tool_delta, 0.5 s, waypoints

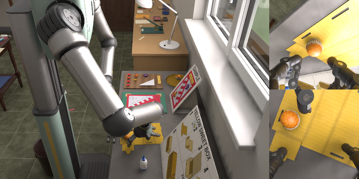R 18 933 863, -14 96 25, 87 0 50, 100, tips 0 -60 145, 23 103 129, 0 58 146, -23 103 129. L -50 911 899, 38 86 -34, 67 0 74, 48, tips 0 34 145, 23 -103 129, 0 -32 147, -23 -101 131. Base. Camera 963, 0 58 81, 100 1 0

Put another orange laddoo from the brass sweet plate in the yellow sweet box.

R500500500t500500500i500500500m500500500r500500500 L526550462496503494502t500501500i500500500m500500500r500498498 B500500500
